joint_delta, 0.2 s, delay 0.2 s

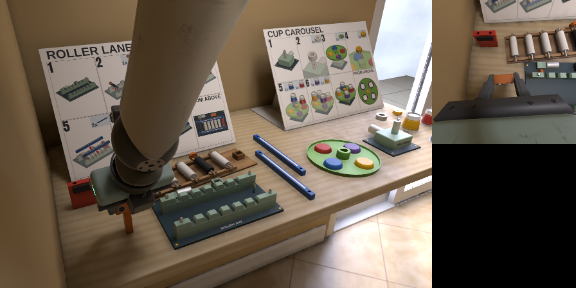R joints -57 47 -29 106 -42 0 -101, 583 304 68, 59 6 -81, 10 -100 0, 39. Torso joints 536. Base. Camera 106 378 425, 78 -41 -47, -46 -89 1

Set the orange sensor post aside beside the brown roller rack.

R497501497501501498501512 B500500500
